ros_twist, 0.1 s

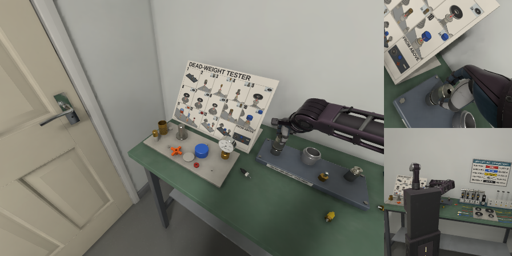R 524 -395 97, -1 -2 -100, 91 -41 0, 28, tips 12 19 104, 19 59 105, 6 61 105, -8 36 47, -19 36 43. Base. Head -7 40. Camera 137 -15 507, 76 -9 -64, -12 -99 0

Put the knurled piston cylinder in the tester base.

twist: {linear: {x: 0.000, y: 0.000, z: 0.000}, angular: {x: 0.02, y: -0.03, z: -0.51}}
gripper: {position: 0.013}
thumb: {thumb_x: 0.000, thumb_y: 0.000, thumb_z: 0.000}
index: {index_x: 0.000, index_y: 0.000, index_z: 0.000}
middle: {middle_x: 0.000, middle_y: 0.000, middle_z: 0.000}
ring: {ring_x: 0.000, ring_y: 0.000, ring_z: 0.000}
little: {little_x: 0.000, little_y: 0.000, little_z: 0.000}
cmd_vel: {linear: {x: 0.000, y: 0.000}, angular: {z: 0.00}}
head: {pan: 0.00, tilt: 0.00}
